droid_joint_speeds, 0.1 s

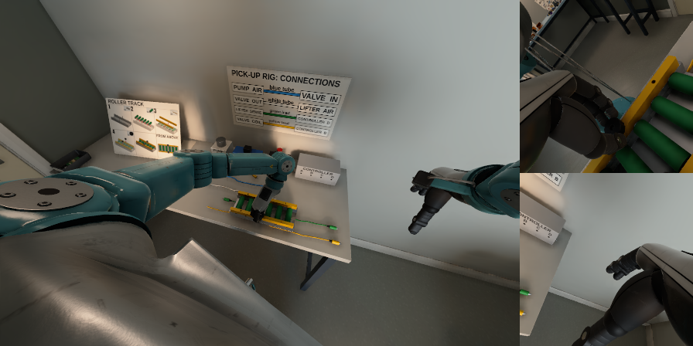R joints 70 31 -57 122 43 -108 68, 459 -114 347, 0 0 -100, 100 0 0, 96, tips 15 -12 123, 21 106 124, 4 106 125. L joints 55 30 -72 69 -97 105 39, 383 239 71, 0 0 -100, 100 3 0, 22, tips 17 -27 124, 25 -64 125, 6 -64 125. Torso joints 411. Base. Head 35 47. Camera 102 46 668, 56 39 -73, 57 -82 0

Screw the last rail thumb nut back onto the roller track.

[0.01, -0.02, -0.01, 0.00, 0.00, -0.01, 0.01, 0.00, 0.000, 0.000, 0.000, 0.000, 0.000, 0.000, 0.000, 0.000, 0.000, -0.25, 0.32, 0.48, 0.10, 0.43, -0.39, 1.11, 0.75, 0.002, 0.012, 0.002, 0.004, -0.019, 0.000, 0.000, -0.019, 0.001, 0.000, 0.000, 0.000, 0.00, 0.00, 0.00]
